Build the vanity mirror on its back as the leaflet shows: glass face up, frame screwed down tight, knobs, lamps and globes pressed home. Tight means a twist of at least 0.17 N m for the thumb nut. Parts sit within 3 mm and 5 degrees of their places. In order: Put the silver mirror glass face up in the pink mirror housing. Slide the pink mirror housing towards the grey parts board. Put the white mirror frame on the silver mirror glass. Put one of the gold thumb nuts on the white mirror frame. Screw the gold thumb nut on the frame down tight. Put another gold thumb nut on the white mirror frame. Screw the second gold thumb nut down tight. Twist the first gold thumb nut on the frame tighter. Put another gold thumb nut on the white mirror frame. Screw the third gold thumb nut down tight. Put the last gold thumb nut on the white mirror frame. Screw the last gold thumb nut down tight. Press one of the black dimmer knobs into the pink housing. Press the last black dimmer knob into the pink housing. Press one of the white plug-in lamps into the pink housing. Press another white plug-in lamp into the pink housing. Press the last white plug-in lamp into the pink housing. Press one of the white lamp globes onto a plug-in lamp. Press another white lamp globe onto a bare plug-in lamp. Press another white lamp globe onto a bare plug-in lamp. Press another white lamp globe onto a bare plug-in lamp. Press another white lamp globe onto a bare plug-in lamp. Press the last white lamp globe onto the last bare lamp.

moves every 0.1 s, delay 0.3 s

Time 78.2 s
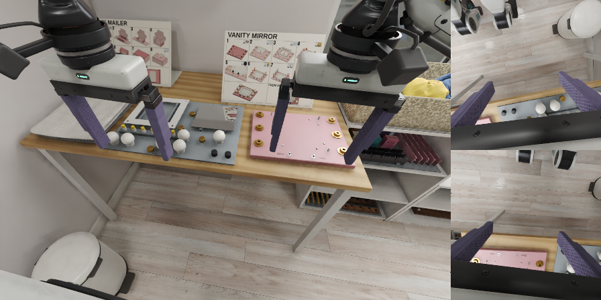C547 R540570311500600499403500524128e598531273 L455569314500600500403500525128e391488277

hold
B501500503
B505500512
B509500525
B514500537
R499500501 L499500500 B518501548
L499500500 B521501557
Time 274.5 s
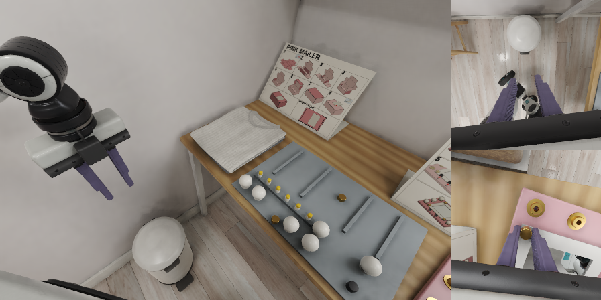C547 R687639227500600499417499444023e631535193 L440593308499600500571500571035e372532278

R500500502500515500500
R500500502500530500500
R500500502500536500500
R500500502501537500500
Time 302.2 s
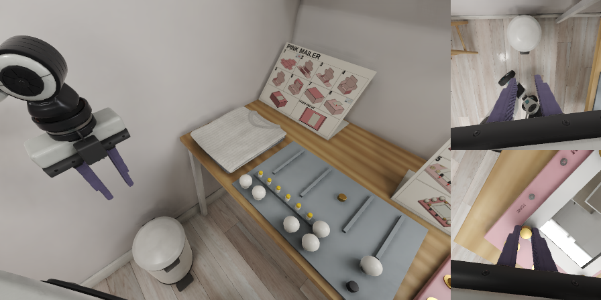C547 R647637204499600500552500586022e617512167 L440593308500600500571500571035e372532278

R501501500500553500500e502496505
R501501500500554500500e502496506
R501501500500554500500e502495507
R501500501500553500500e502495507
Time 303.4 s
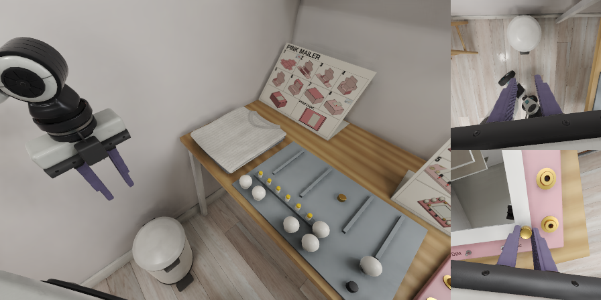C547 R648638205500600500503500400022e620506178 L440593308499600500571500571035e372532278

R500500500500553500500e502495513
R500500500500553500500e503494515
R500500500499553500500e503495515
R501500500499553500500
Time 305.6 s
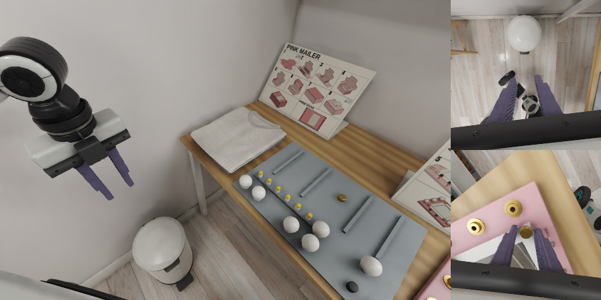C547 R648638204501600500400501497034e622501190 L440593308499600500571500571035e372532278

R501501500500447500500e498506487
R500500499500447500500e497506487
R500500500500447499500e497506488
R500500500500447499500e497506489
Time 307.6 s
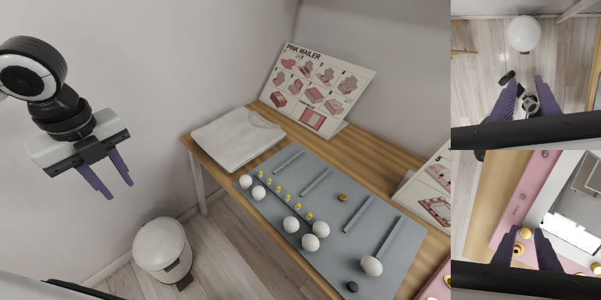C547 R647638205500600500546500589034e617512167 L440593308500600500571500571035e372532278

R500500500500447500500e499504497
R500500500500450500500e499503497
R500500500500469500500e500502498
hold
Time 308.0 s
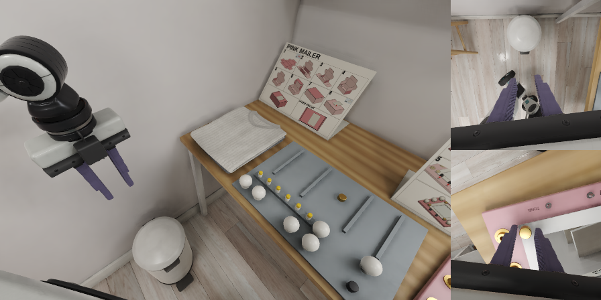C547 R647638204499600500467500594034e616514165 L440593308500600500571500571035e372532278

R500501500500499500500
hold
hold
R500500500500500500466
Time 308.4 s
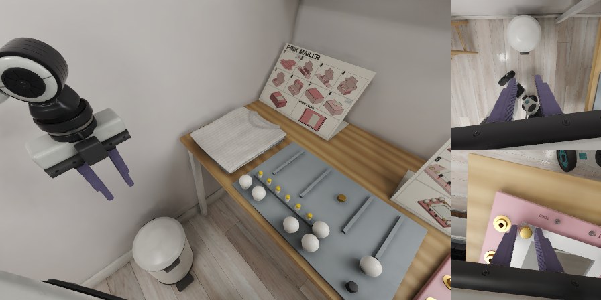C547 R647638204499600500434500575034e616515165 L440593308499600500571500571035e372532278

hold
hold
hold
hold
hold
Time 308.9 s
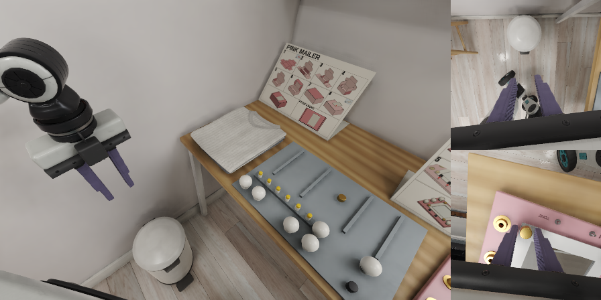C547 R647638204499600500434500575022e616515165 L440593308499600500571500571035e372532278

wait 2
R500500500500523500500
R500500500500545500500
R500500501500552500500e501498503
R500500501500553500500e501499502
R500500501500554500500e501497504
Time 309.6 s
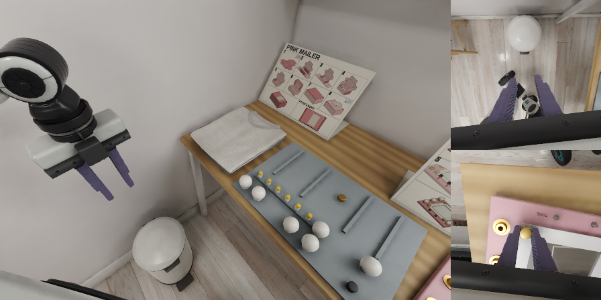C547 R647638204500600500454500589022e616515165 L440593308499600500571500571035e372532278

R500500501500554500500e502496505
R500500501500553500500e501497504
R500500501500553500500
R500500501500554500500
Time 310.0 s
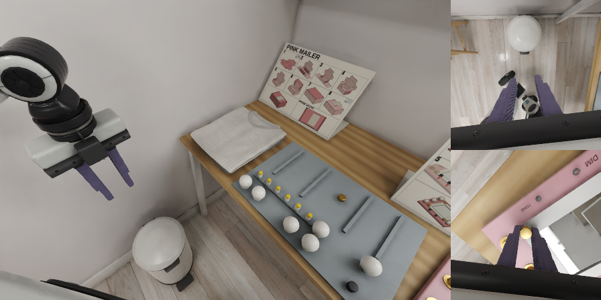C547 R647638204500600500533500594022e617513167 L440593308499600500571500571035e372532278

R500500501500554500500
R500500501500553500500
R501500501500553500500e502497504
R501500501500554500500e501498503
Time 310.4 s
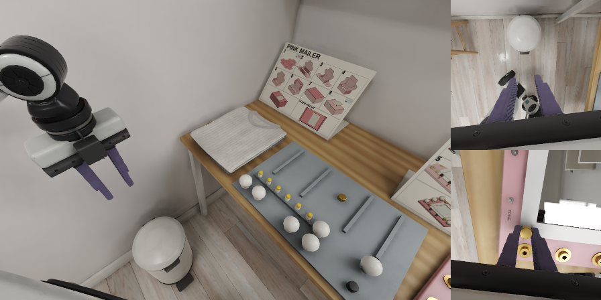C547 R647638205500600500595500530022e618510170 L440593308500600500571500571035e372532278

R501500501501554500500
R501500501501553500500
R501500501500553500500
R501500500500553500500
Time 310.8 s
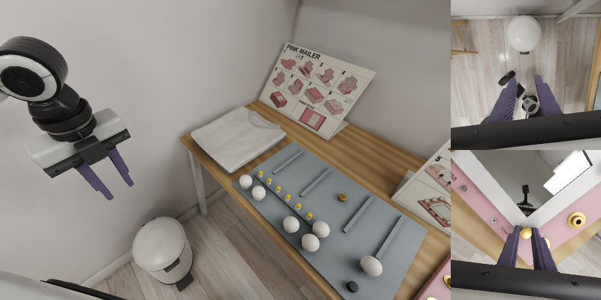C547 R647638205500600500592500460022e618509171 L440593308499600500571500571035e372532278

R501500500500553500500e502495507
R501500500500554500500e502496507
R501500500500554500500e502495509
R501500500500553500500e502494511
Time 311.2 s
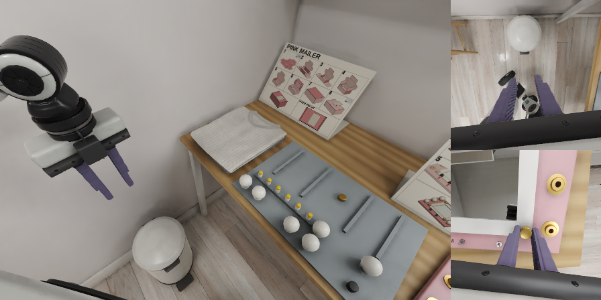C547 R648638205500600500524500403022e619507176 L440593308499600500571500571035e372532278

R501500500500553500500e503494512
R501500500500554500500e503494513
R501500500500554500500e502495514
R500500500500553500500e502495514
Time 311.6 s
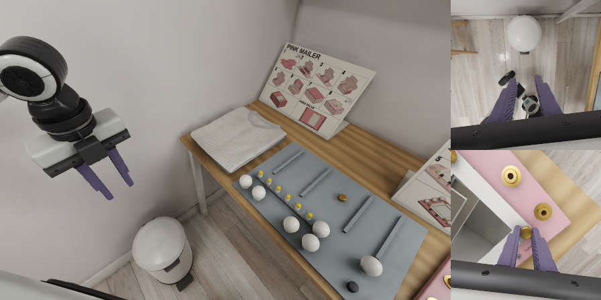C547 R648638205500600500445500416022e621504181 L440593308499600500571500571035e372532278

R500500500500553500500e503495515
R500500500500553500500e503495516
R500500500500550500500e502496515
R500500500500531500500
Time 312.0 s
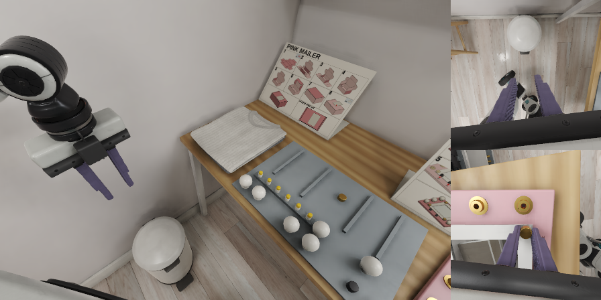C547 R648638204500600500404500473022e621503185 L440593308499600500571500571035e372532278

hold
R500500500500501500500
hold
R500500500500500500515
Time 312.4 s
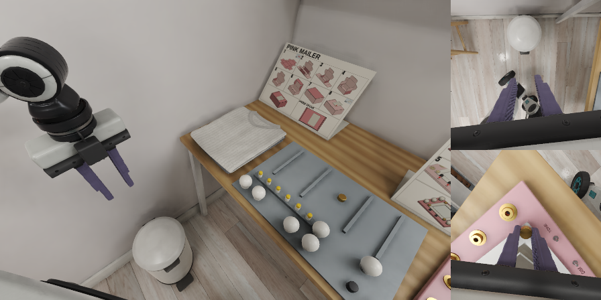C547 R648638204500600500405500531022e622501191 L440593308499600500571500571035e372532278

R500500500500500500512
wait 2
R500500500500496500500
R500500500500477500500
R500500499499457500500
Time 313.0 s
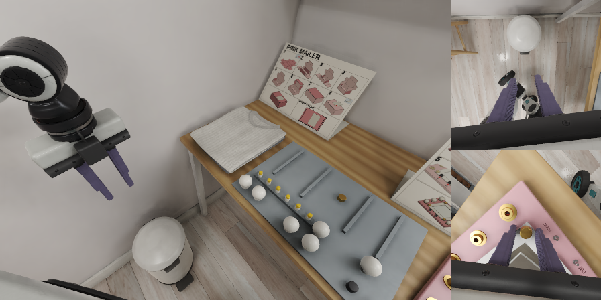C547 R648638204500600500405500531034e622501191 L440593308499600500571500571035e372532278

R500500499499448500500
R500500500500447500500e497506481
R500500500500447500500
R500500500500447500500
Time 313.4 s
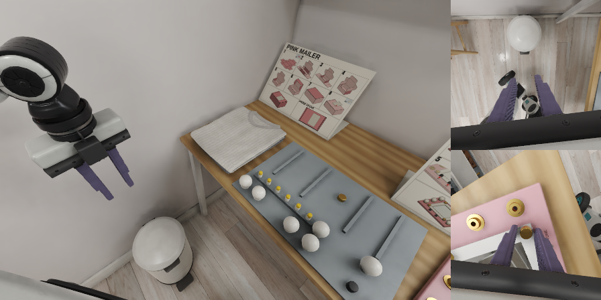C547 R648638204500600499403500476034e622502187 L440593308500600500571500571035e372532278

R500500499500447500500
R500500500500447500500
R500500500500447500500
R500500500500447500500e497507487
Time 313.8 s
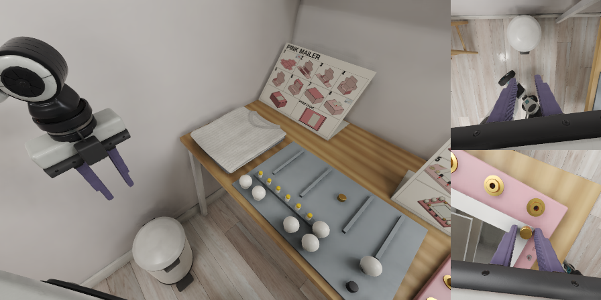C547 R648638205501600500442500418034e621504182 L440593308500600500571500571035e372532278

R500500500500447500500e497507487
R500500500500447500500e497506490
R500500500500447500500e498505491
R500500500500447500500e498505492
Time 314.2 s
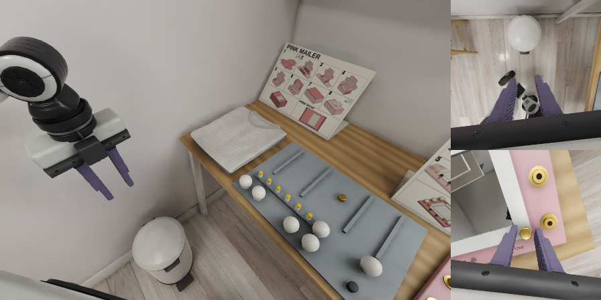C547 R648638205500600500530500405034e619507175 L440593308500600500571500571035e372532278

R500500500500446500500e498505493
R500500500500446500500e498505493
R501500500500447500500e498504493
R500500500500447500500e498505494
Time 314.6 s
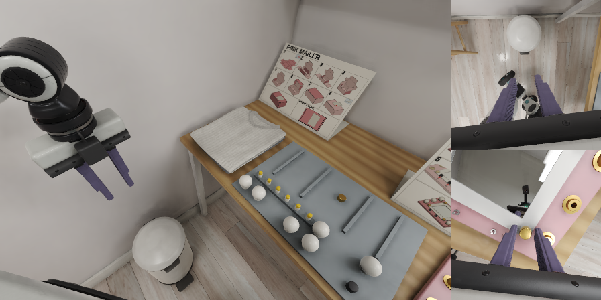C547 R647638205500600500590500457034e618510172 L440593308499600500571500571035e372532278

R500500500500447500500e498505494
R500500500500447500500e498504495
R500500500500447500500e499504496
R500500500500447500500e499504495
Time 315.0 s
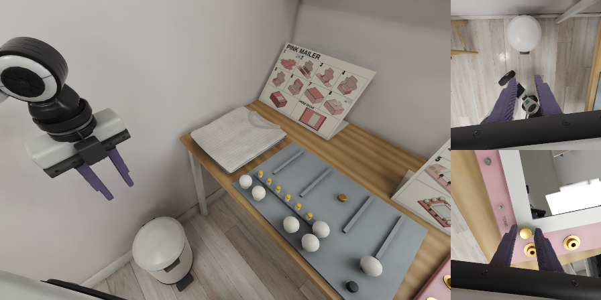C547 R647638205500600501593500537034e617512169 L440593308499600500571500571035e372532278

R500500500500446500500e499504496
R500500500500446500500e499504496
R500500500499447500500e498504496
R500500500500447500500
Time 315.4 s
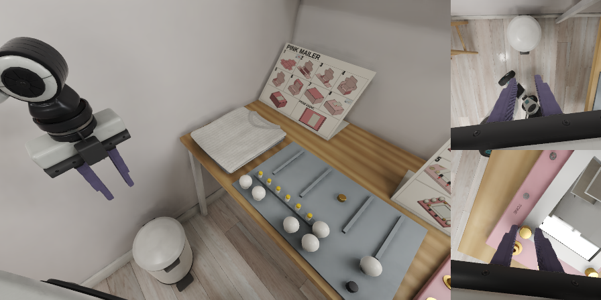C547 R647639205500600501546500589034e617513167 L440593308499600500571500571035e372532278

R499500500500447500500
R500500500500450500500
R500500501500469500500
R500500500500490500500
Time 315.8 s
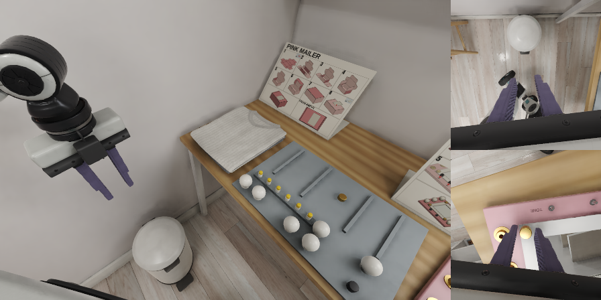C547 R647638204500600500467500594034e616514165 L440593308500600500571500571035e372532277

hold
hold
R500500500500500500466
hold
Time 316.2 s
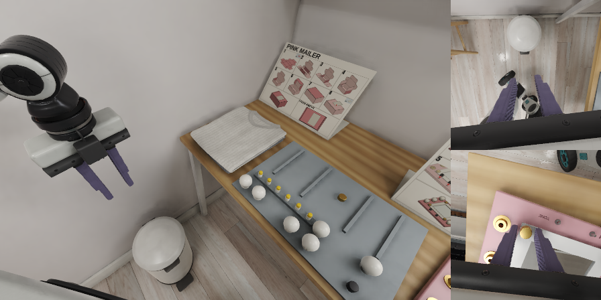C547 R647638204500600500434500575034e616514165 L440593308500600500571500571035e372532278

hold
hold
hold
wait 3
R500500500500523500500e501501500
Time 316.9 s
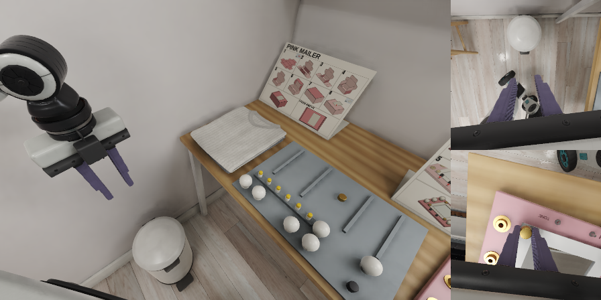C547 R647638204500600500434500575023e616514165 L440593308499600500571500571035e372532278

R500500500500546500500e501499501
R500500500500553500500e502498504
R500500500500553500500e502497504
R500500500500553500500e502497505
R500500500500553500500e502497505
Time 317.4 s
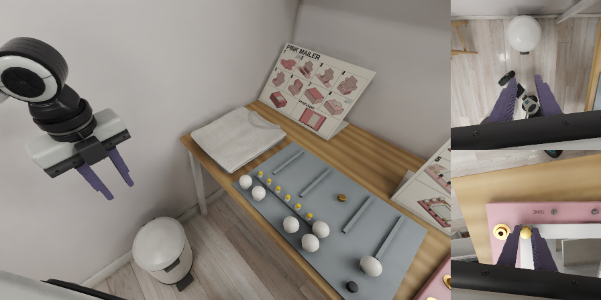C547 R647638204500600500473500596023e616515165 L440593308499600500571500571035e372532278

R500500500500554500500e502498505
R500500501500554501500e502497505
R501501501500553501500e502497505
R501501501500553500500e502497506
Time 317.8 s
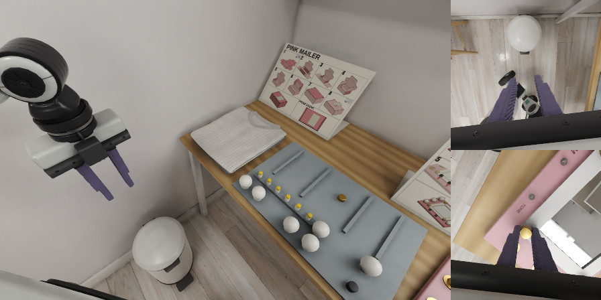C547 R647639204500600500552500586023e617513167 L440593308499600500571500571035e372532278

R501501501500554500500e502496506
R501501501500553500500e502496506
R501501501500553500500e502496506
R501501501500554500500e502496506
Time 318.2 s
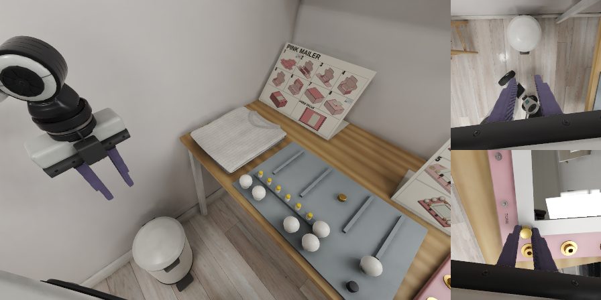C547 R647638205500600501599500510022e618511170 L440593308500600500571500571035e372532278

R501501501500554500500e502496507
R501501500500553500500e502495507
R501501500500553500500e503495508
R501501500500553500500e503495509
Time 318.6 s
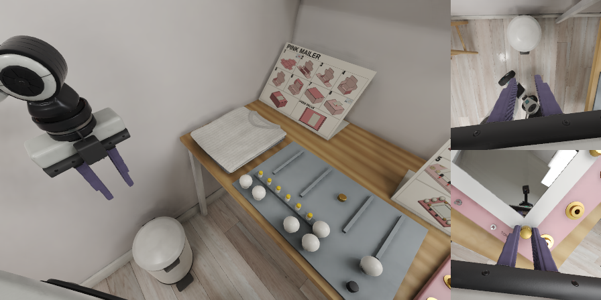C547 R648638205500600501575500434022e619509172 L440593308500600500571500571035e372532278

R501501500500553500500e502495509
R501501500500554500500e502495510
R501501500500554500500e503495510
R501501500500553500500e503495511
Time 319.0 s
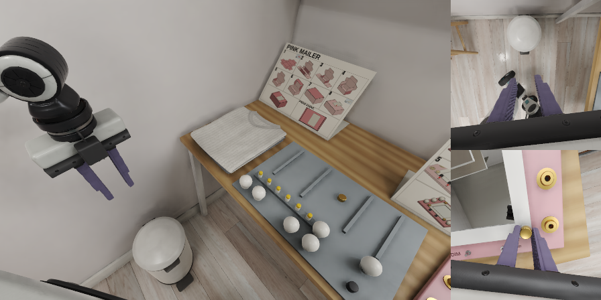C547 R648638205500600500514500401022e619507175 L440593308499600500571500571035e372532278

R501501500500553500500e503495512
R501501500500554500500e502495513
R501501500500554500500e503494515
R501500500499553500500e503495515
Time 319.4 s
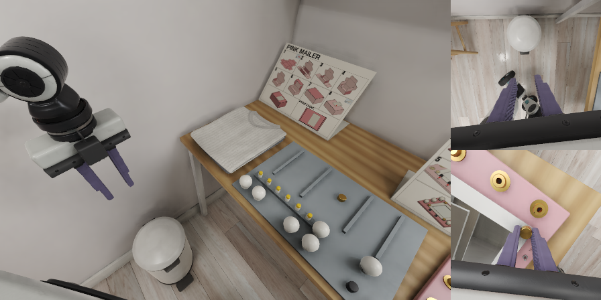C547 R648638205500600500429500429022e621504181 L440593308500600500571500571035e372532278

R501501500499553500500
R500501500500549500500
R500501500500531500500
hold
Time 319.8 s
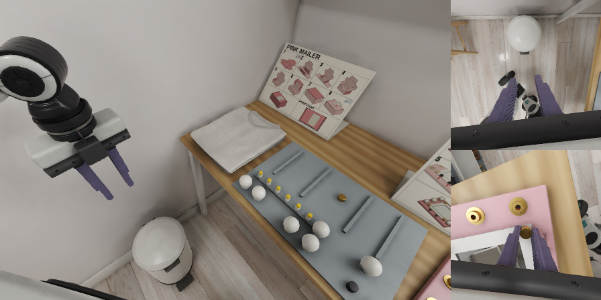C547 R648638204500600499400500504022e622502188 L440593308499600500571500571035e372532278

hold
hold
R500501500500500500514
R500501500500500500512
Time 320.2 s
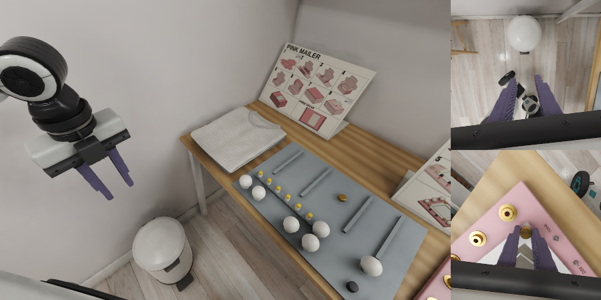C547 R648638204500600500405500531022e622501190 L440593308500600500571500571035e372532278

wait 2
R500500500
hold
R500500500500487500500
R500500500500466500500
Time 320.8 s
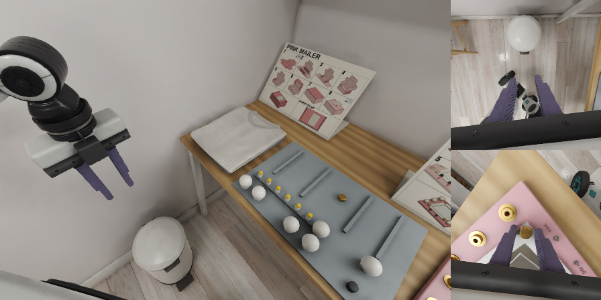C547 R648639204500600500405500531034e622501190 L440593308499600500571500571035e372532278

R500500500500452500500
R500500500500447500500e497506482
R500500500500446500500e497506482
R501500499500447500500e497506485
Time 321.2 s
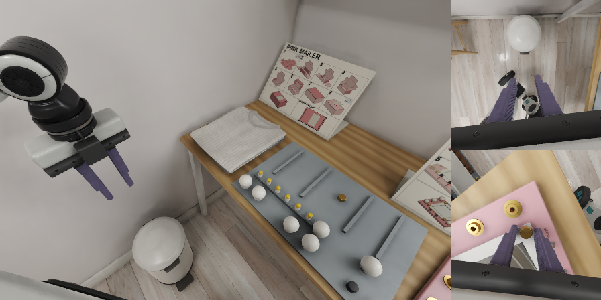C547 R648639204500600500401500487034e622502187 L440593308500600500571500571035e372532278

R500500499500447500500e497505487
R500500500500447500500e497505488
R500500500500447500500e498505489
R500500500500447500500e498505489
